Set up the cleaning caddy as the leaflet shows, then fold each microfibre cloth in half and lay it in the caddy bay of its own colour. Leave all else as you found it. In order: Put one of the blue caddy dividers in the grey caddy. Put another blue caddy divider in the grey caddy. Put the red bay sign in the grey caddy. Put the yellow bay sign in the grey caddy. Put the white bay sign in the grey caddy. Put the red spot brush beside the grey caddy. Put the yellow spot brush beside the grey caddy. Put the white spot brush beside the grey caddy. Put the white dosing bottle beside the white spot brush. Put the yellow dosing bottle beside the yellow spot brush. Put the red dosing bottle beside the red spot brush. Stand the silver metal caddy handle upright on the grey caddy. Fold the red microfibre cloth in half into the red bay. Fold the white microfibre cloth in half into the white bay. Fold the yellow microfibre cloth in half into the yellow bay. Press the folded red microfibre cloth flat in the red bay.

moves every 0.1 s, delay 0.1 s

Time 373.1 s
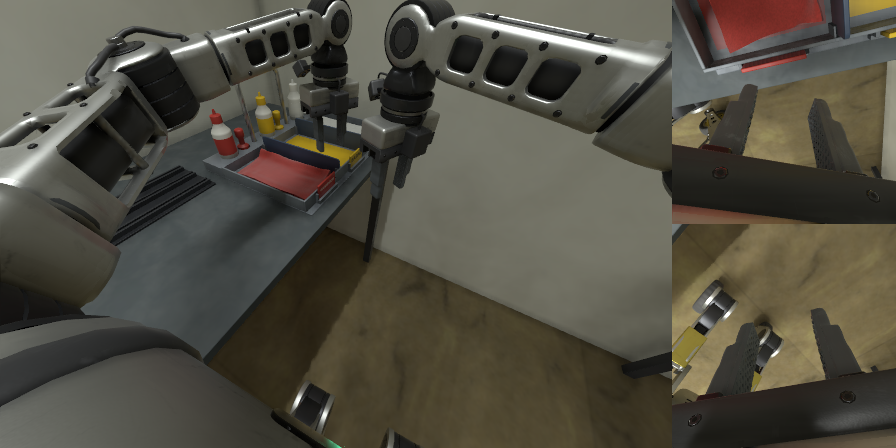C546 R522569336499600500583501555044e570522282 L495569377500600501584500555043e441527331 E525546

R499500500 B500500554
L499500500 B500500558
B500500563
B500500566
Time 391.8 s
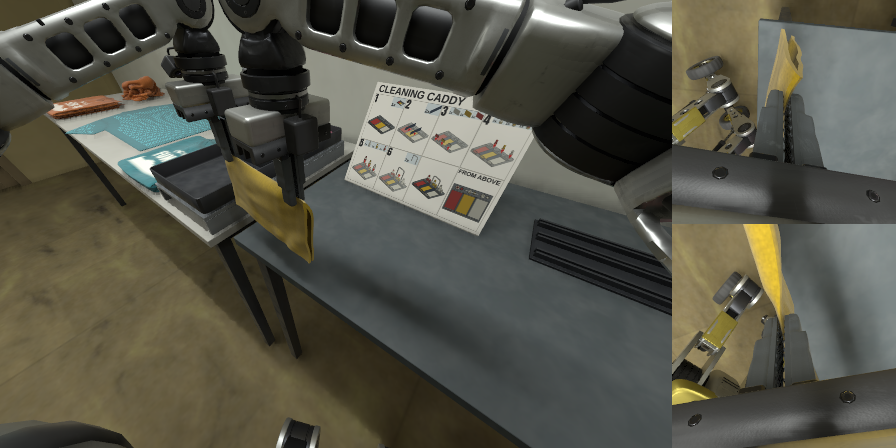C542 R483555321500600499570501572004e548515293 L448555355500600499570501572004e403523304 E512542

hold
hold
hold
B500500497
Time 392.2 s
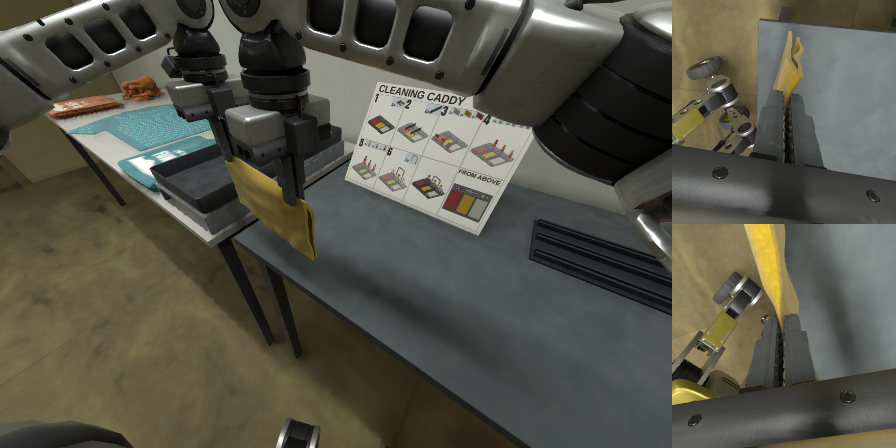C542 R483555321500600499570501572004e548515293 L448555355500600499570501572004e403523304 E512542

B500500492
B500500486
B500500480
L501500500500501500500 B500500474
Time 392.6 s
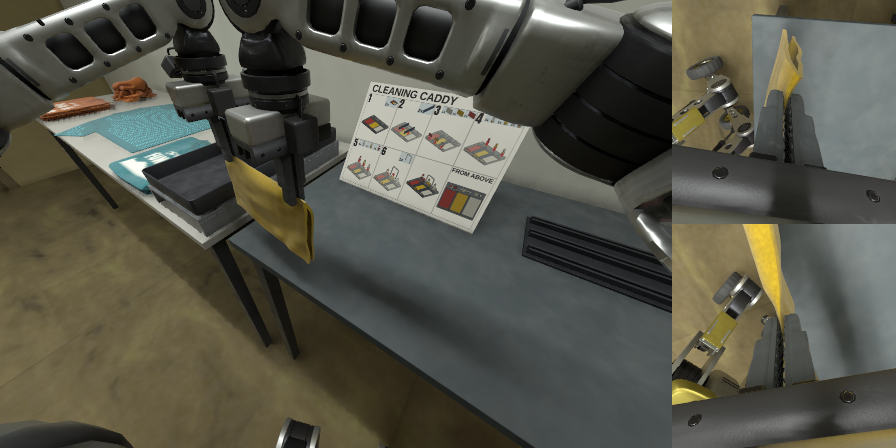C542 R483555321500600499570501572004e548515294 L448555355500600499570501572004e402523304 E512542

R501500500 B500500468
B500500463
B500500457
B500500452
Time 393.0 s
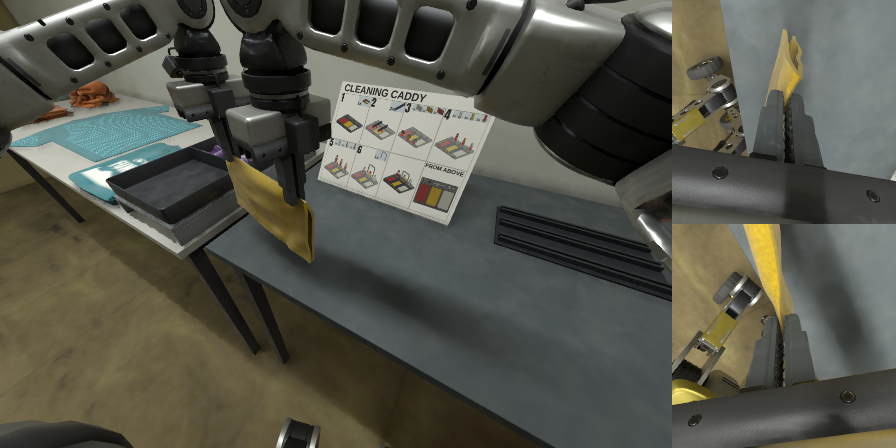C542 R484555321500600499570501572004e547515294 L448555355500600499570501571004e402523303 E512542

B500500447
B500500443
L501500501 B500500438
B500500433
